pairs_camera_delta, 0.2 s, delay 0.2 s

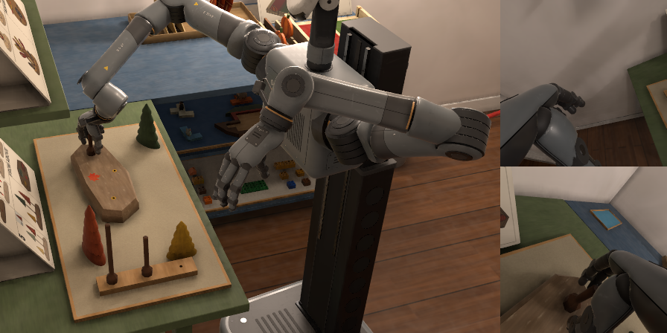R -456 -64 2102, -5 81 59, -62 -49 61, 48, tips 17 14 123, 26 79 124, 6 79 124, -13 40 66. L -14 36 1433, -5 81 59, 72 -38 58, 96, tips 17 13 122, 29 -106 123, 6 -107 125, -18 -107 121. Camera 1297, 5 -80 -59

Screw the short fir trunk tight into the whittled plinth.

R: position x=-1 y=+4 z=+2 rotation rx=+1.0 ry=-14.4 rz=-10.2 grip=+1 thumb thumb_x=+0 thumb_y=+0 thumb_z=+0 index index_x=+0 index_y=+0 index_z=+0 middle middle_x=+0 middle_y=+0 middle_z=+0 ring ring_x=+0 ring_y=+0 ring_z=-1 | L: position x=+0 y=+0 z=+0 rotation rx=+0.0 ry=+0.0 rz=+0.1
